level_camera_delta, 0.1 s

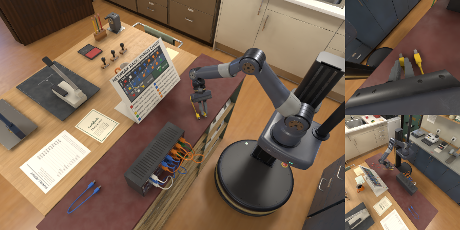R 188 1105 800, 22 73 -65, -95 0 -32, 13. Base. Camera 2005, 0 82 58, 100 0 0

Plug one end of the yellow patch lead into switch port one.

R500495499500500500487 B500500500
